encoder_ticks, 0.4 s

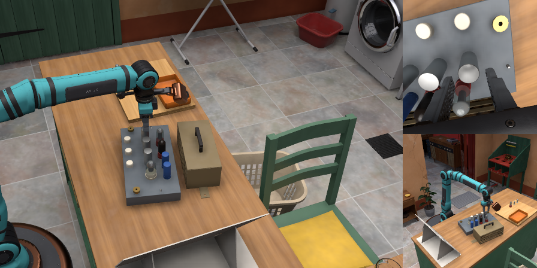R joints 7 2 94 0 84 20, 672 -74 134, 0 0 -100, 45 90 0, 44. Base. Camera -6 -1228 1312, 47 57 -67, 80 -60 5
2127,2067,3122,2047,3001,2271,44,0,0,2048

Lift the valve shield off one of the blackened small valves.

2127,2067,3144,2047,2979,2269,44,0,0,2048
